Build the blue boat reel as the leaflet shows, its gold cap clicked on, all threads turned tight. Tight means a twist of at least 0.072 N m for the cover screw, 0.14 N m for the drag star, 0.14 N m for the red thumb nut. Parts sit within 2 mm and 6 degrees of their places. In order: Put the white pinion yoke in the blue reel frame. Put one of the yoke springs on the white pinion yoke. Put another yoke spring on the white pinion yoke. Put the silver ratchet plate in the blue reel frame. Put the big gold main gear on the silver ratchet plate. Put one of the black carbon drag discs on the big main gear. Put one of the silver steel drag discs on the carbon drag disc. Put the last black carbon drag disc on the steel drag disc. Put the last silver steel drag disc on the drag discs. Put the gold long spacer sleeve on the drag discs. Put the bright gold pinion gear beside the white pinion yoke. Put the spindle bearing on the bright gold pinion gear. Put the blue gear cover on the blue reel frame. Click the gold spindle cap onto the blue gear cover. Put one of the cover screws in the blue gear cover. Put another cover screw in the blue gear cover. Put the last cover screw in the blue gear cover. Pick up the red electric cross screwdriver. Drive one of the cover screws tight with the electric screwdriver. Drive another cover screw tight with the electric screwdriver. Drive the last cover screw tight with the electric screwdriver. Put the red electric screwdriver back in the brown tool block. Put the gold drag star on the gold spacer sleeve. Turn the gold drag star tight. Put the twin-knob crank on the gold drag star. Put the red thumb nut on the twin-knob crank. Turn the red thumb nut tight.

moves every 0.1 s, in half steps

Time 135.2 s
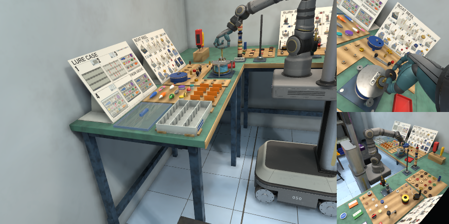C524 R573562601490597479410500544015t514519591i515557592m505537555e666498558

R499500503501500504500
R499500506500500507500
hold
R501502504
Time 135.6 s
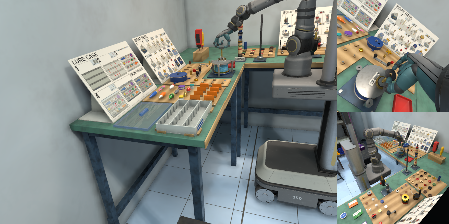C524 R573562601487597479410498544015t514519591i515557592m505537557e667498558

hold
R500504500
R498504501
R498504501
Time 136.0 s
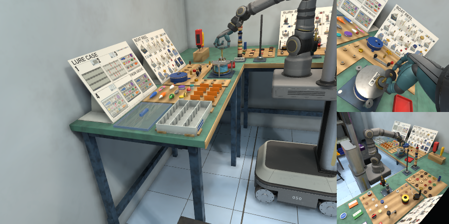C524 R573562601487597479410497544015t514519591i515557592m505537557e667498558

R499504503
R499504503
R499504503
hold
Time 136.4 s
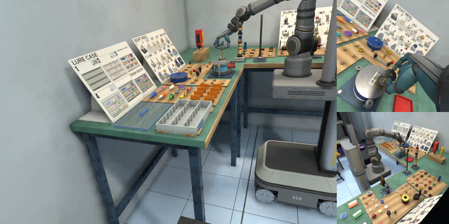C524 R573563601487597479410497544015t514519591i515557592m505537557e667498558

hold
hold
R500524500
R500548500
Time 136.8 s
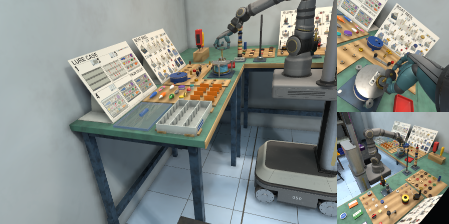C524 R573564601487597479410497544015t514519591i515557592m505537557e666498559

R501566502
R501568502t500501499i500497499
R501550502i500499500
Rt500499500i500501500
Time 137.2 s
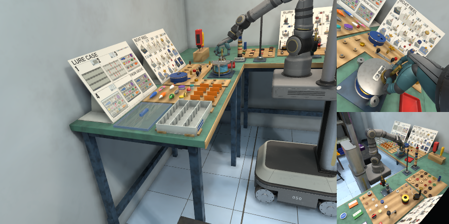C524 R573574601487597479410497544015t514519591i514557592m505537557e665498563

R501512502t500498500
Rt500497500i500502499
Rt499494500i499507500m500500502
Rt500496500i499507500m500499504
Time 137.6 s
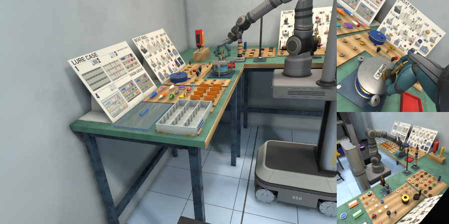C524 R573575601487597479410497544021t513515591i514561592m505537557e665498564

Rm500499504
Rm500500504
hold
hold
hold
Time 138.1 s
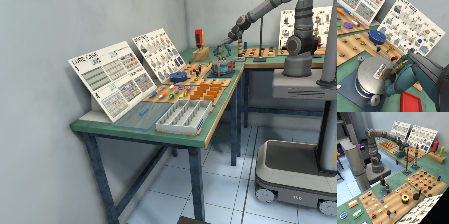C524 R573575601487597479410497544024t514514591i514565592m505537562e665498564

R498476501
R498450501
R498420501
R500404500
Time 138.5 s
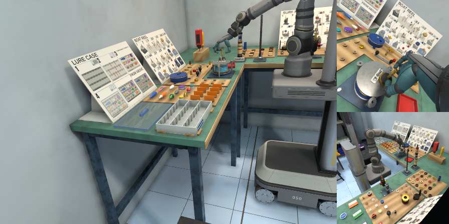C524 R573567601486597479410497544025t514514591i514565592m505537562e666498561

R501404502
R501418502e506504467
R501444502
hold
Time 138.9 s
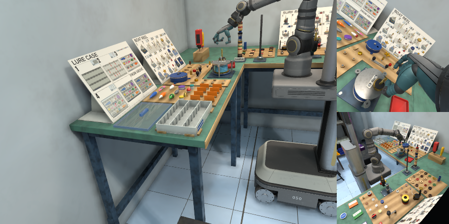C524 R573555601486597479410497544025t514514591i514565592m505537562e667498556

R498488501
hold
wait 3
R500498500
R500494500501500502500e509500503
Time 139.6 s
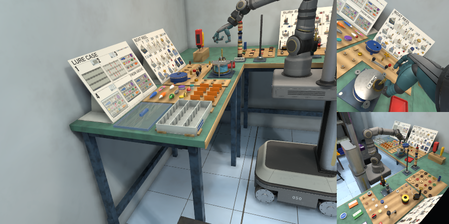C524 R573554601487597479410497544025t514514591i514565592m505537562e667498555

R503490501e516498509
R503488501e520498515
R503486501499500503500e524496520
R503488501e524498525
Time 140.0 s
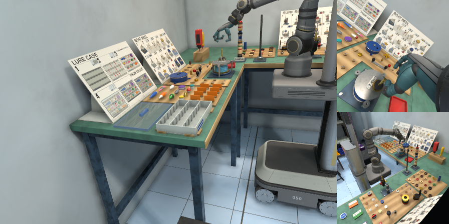C524 R573553601486597480410496544025t514514591i514565592m505537562e670498557

R501490502e525498529
R499496503e521498531
R498500504e518498534
R498506504e513498533
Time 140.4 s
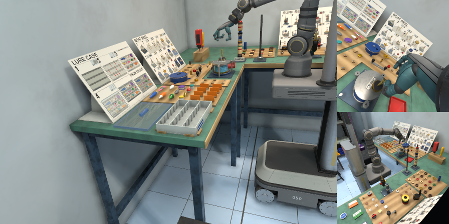C524 R574551601485597480410495544025t514514591i514565592m505537562e673498562

R498508504499502498500e509498530
R497510502e505498525
R497510502e503500522
R497508502501500497500e501500516
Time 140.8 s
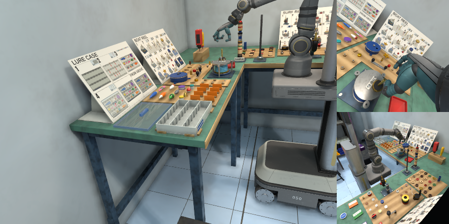C524 R573553601485597479411496545025t514514591i514565592m505537562e675498566

hold
hold
hold
R498500501
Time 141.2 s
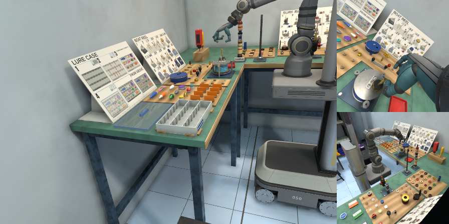C524 R573553601486597480411497545025t514514591i514565592m505537562e675498567

hold
hold
R494492516500504500500
R489488534500508500500t500501500
R478508561500522500500
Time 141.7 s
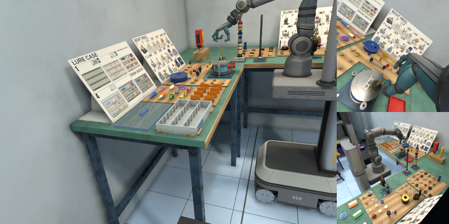C524 R572553604486597480412497547024t514514591i514565592m505537562e674498567

R470538584499534498500
R465564601499544498500
R463578610499548498500
R462582611500550500500
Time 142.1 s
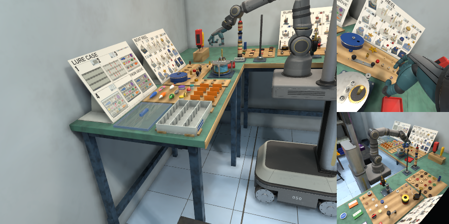C524 R567561619483597483424498565024t514515591i514565592m505537562e664498571

R462584611500550500500
R462584611500550500500
R463584612502550499500
R463584612502550499500
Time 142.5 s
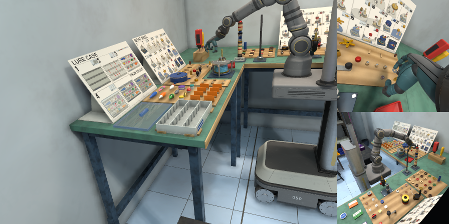C524 R562574637480597487444499583024t514515591i514565592m505537562e649501577

R463582612502550499500
R463582610500550500500
R465580604500548500500
R469576586501540502500
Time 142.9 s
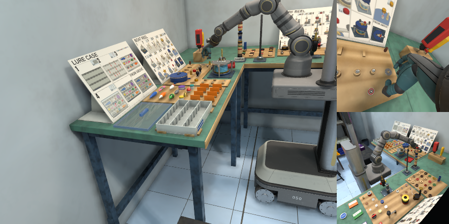C524 R557587654478597492467501594024t514515591i514565592m505537562e633510582

R475566563503528501500
R485544539503518501500
R492524520
hold
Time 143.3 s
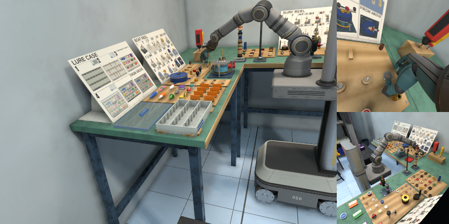C524 R555594660477597495477500597024t514515591i514565592m505537562e624518585

hold
hold
hold
R500510500500498500500
R500518500
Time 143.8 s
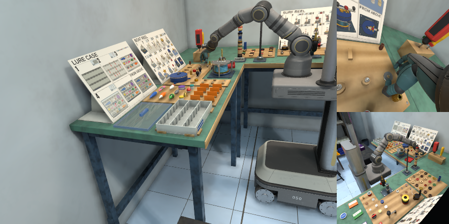C524 R554594660477597495477499597024t514515591i514565592m505537562e624519585

R500518500
hold
hold
hold
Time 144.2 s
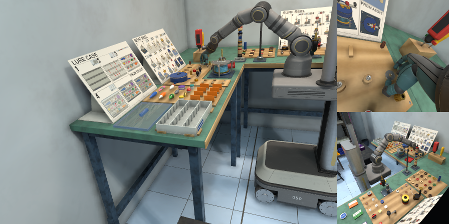C524 R554597660477597495476499597024t514515591i514565592m505537562e623520585

R500500500
hold
R500500500
R500502500
hold
R500504500
R500504500t500502500i500497500
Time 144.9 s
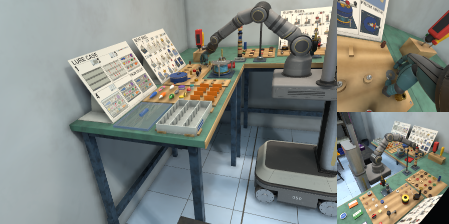C524 R554597660477597495476499597024t514515591i514565592m505537562e623520585

R500504500t500504500i500495500
Ri500495500
Rt500503500i500495500
R498504501t500502500i501495500
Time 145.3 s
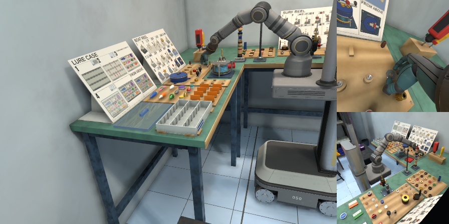C524 R554597660477597495476499597017t514518590i514559592m505537562e623520585

Ri501495500
Rt500503500i500495500
Rt500503500i500495500
Rt500504500i500495500
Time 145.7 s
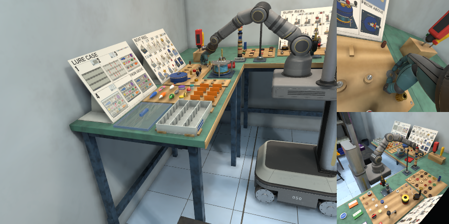C524 R554597660477597495476499597013t514520590i515554592m505537562e623520585

Ri500497500
Rt500502500i500498499
Rt501504498i501496497m500500497
Ri501495497
hold
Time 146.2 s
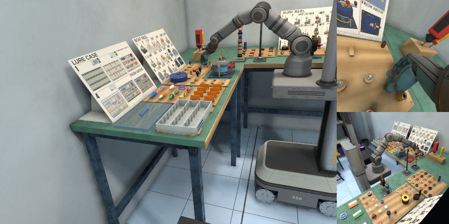C524 R554597660477597495476499597012t515522590i515555592m505537560e623520585

Rt500503499m500500497
R500500500
R500494500
R501486497m500500497
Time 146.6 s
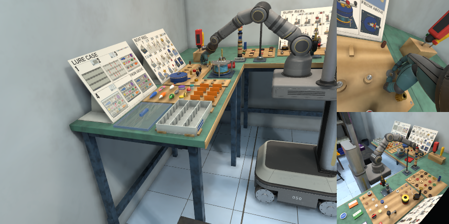C524 R554597660477597495476500597012t515522591i515555592m505537557e623520585

R504466488500494500500
R509446474500486500500t499501498i501496498
R516432453500476500500t499500499i501497499
R524426435500468500500m500500501
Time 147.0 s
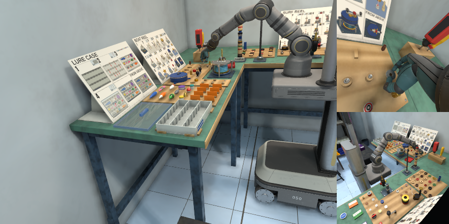C524 R555591657477597494471499596012t514521591i515554592m505537555e627515584

R529424422500462500500i500497499
R530422416499460498500
R531422414499458498500t500502499i500497499
R531420414499458498500i501496499
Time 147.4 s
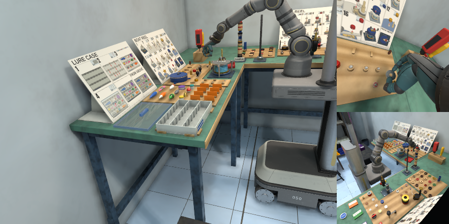C524 R559579644479597489452499588012t514521591i515554592m505537556e640506580

R531422414500458500500t500503498m500500499
R531422411499458498500i501495498
R531424411497458499500m500500498
R533428407497458499500
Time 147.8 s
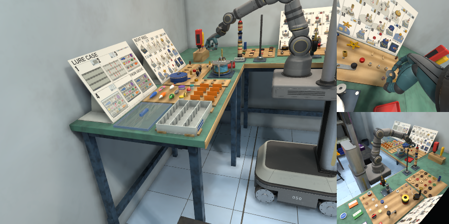C524 R563567630482597485434499575012t514521591i515554592m505537555e653500576

R537436405497458499500m500501498
R538448399499458498500
R537466395499458498500
R535486396499460498500
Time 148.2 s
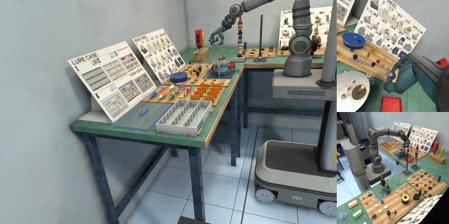C524 R568558614486597482419499559012t514521591i515554592m505538553e665498570

R530508412499466498500
R523524434497476499500
R515524461
Rt499501499i500496498
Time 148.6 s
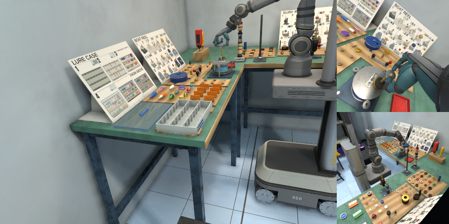C524 R572560602489597479411500546012t514521591i515554592m505538553e671497567

R503506493500498500500t499500499i500497499m500499502
Rm500499503
hold
Rm500500502
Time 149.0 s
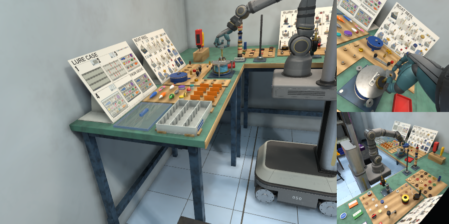C524 R573561601489597479411500545012t514521590i515554592m505537556e671497567

R499500503498500501500
R501502504493500507500
R500504507487500513500
R500504507487500513500
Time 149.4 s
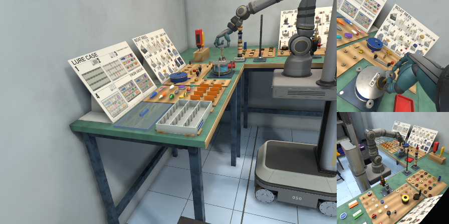C524 R573562601485596476411498545012t514521590i515554592m505537556e672497567

hold
R499502503
R500504500
R500504500
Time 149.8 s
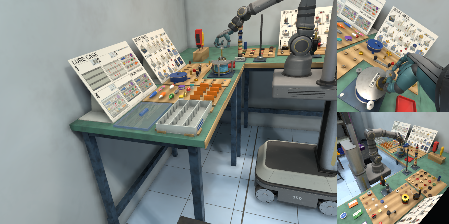C524 R573562602483595473411497545012t514521590i515554592m505537556e672497568

R498504501
R498504501
hold
hold
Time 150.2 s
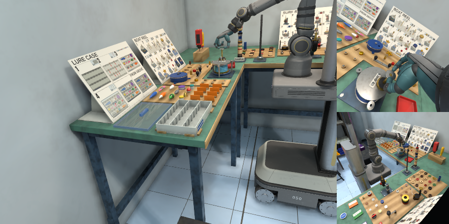C524 R573563602483595473411497545012t514521590i515554592m505537556e672497568

R498504501
hold
hold
R501500502
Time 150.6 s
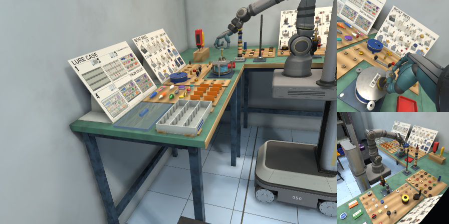C524 R573563602483595473411497545012t514521590i515554592m505537556e671497568

hold
hold
hold
hold
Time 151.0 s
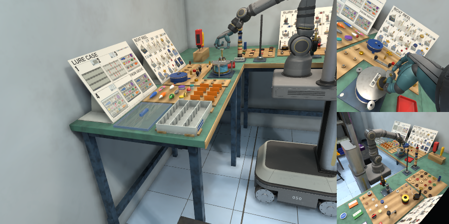C524 R573563602483595473411497545012t514521590i515554592m505537556e672497568

R499522503
R499544503
R501560502
R501562502
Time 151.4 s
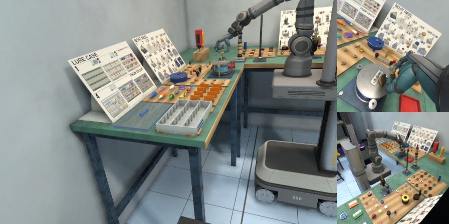C524 R573569602483595473411497545012t514521590i515554592m505537556e670497569

R501546502i500499500
Rt500499500i500501500
Rt500498500i500502500
Rt500497500i500503500
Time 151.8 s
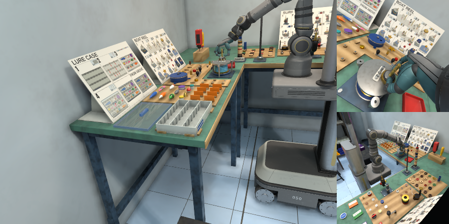C524 R573574602483595473411497545014t514519590i515555592m505537556e668497570

Rt499494500i499508499m500500502
Rt500496500m500499504
Rt500499500m500500504
Rm500500504
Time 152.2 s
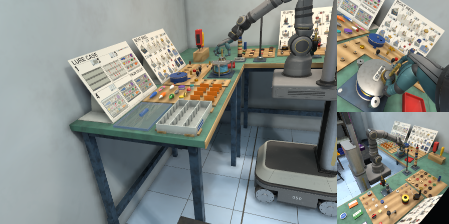C524 R573574602483595473411497545021t513516590i514562591m505537560e668497570

hold
hold
R498472501
R494444502
R478418503503508498500
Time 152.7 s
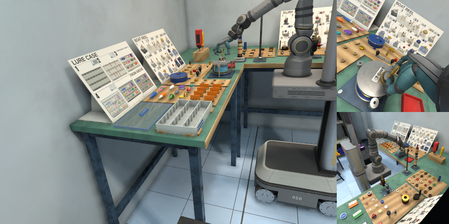C524 R573571602483595473411496545021t514516590i514562591m505537562e669497569

R457414505505518494500
R424442509510534490500
R396484511514548488500
R378526513515556487500
